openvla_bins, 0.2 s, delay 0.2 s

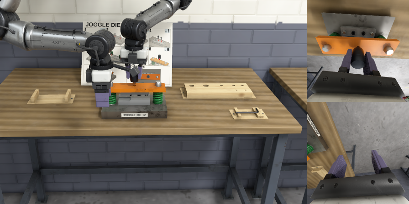R -156 -13 1066, -1 90 43, 5 43 -90, 68. L -73 -105 1293, -2 90 44, 100 5 -7, 32. Base. Camera 636, 2 -90 -44

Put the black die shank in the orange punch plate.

128 128 128 128 128 128 184 128 131 129 128 128 128 0 128 128 128
